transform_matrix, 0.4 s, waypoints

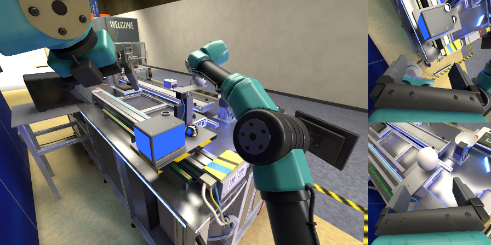R 854 -97 1373, 83 7 -55, 7 -100 -2, 94. L 399 159 1437, 56 -11 -82, 16 -96 24, 94. Camera 61 0 1530, 89 0 -46, 0 -100 0
right matrix: 0.554 0.070 0.829 0.854 0.026 -0.997 0.066 -0.097 0.832 -0.015 -0.555 1.373; gripper: 0.094
left matrix: 0.809 0.165 0.565 0.399 0.271 -0.957 -0.108 0.159 0.522 0.241 -0.818 1.437; gripper: 0.094

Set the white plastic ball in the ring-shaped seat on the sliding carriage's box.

right matrix: 0.177 0.064 0.982 0.975 0.010 -0.998 0.063 -0.086 0.984 -0.001 -0.178 1.324
left matrix: 0.809 0.164 0.564 0.399 0.271 -0.956 -0.110 0.159 0.522 0.242 -0.818 1.437
